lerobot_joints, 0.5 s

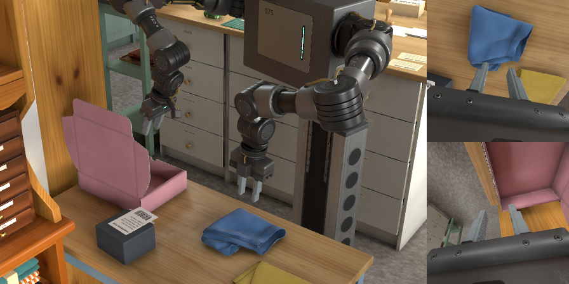R joints 104 15 -132 123 -72 -8 90, 429 -268 173, 8 -37 -93, 97 22 0, 40. L joints 89 33 -106 121 -71 -9 6, 431 193 162, 1 -9 -100, -19 98 -9, 36. Torso joints 793. Base. Camera 1425 1277 1109, -55 -68 -47, -78 63 0
{"right_j1.pos": 104.3, "right_j2.pos": 15.3, "right_j3.pos": -132.4, "right_j4.pos": 123.2, "right_j5.pos": -72.4, "right_j6.pos": -8.2, "right_j7.pos": 90.1, "right_grip.pos": 37, "left_j1.pos": 89.4, "left_j2.pos": 33.4, "left_j3.pos": -106.2, "left_j4.pos": 120.5, "left_j5.pos": -70.5, "left_j6.pos": -9.1, "left_j7.pos": 6.3, "left_grip.pos": 32, "t1.pos": 792.9, "forward.pos": 0.0, "left.pos": 0.0, "turn_left.pos": 0.0}

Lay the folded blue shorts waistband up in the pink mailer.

{"right_j1.pos": 104.1, "right_j2.pos": 15.3, "right_j3.pos": -132.4, "right_j4.pos": 123.0, "right_j5.pos": -72.3, "right_j6.pos": -8.3, "right_j7.pos": 90.0, "right_grip.pos": 37, "left_j1.pos": 88.4, "left_j2.pos": 30.6, "left_j3.pos": -107.0, "left_j4.pos": 118.6, "left_j5.pos": -70.6, "left_j6.pos": -9.8, "left_j7.pos": 7.2, "left_grip.pos": 50, "t1.pos": 793.8, "forward.pos": 0.0, "left.pos": 0.0, "turn_left.pos": 0.0}
